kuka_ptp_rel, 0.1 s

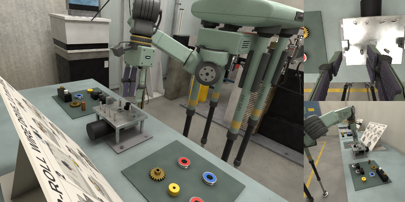R joints 62 111 -67 114 -67 93 58, 652 23 157, 15 6 -99, 1 -100 -6, 45. Torso joints 618. Base. Camera 958 459 390, -60 -68 -43, -77 63 9

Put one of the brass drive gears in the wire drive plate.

PTP_REL {A1 -1.44, A2 -1.24, A3 0.72, A4 1.10, A5 -2.54, A6 -0.65, A7 5.27}
GRIP(59.0)
